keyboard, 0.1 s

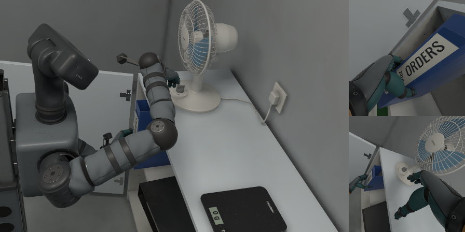R 60 825 1152, 11 99 7, 38 -10 92, 96, tips 15 -12 123, 21 106 124, 4 106 125, -13 107 122, -28 104 102. L 13 1203 1330, 95 17 26, 26 0 -96, 71, tips 15 -5 124, 20 -91 126, 4 -91 125, -13 -91 121, -29 -93 108. Camera 1340, 8 62 78, 99 -13 0

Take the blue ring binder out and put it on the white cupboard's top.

R> a8 f12 w5 q3 L> a16 s13 e1 x15
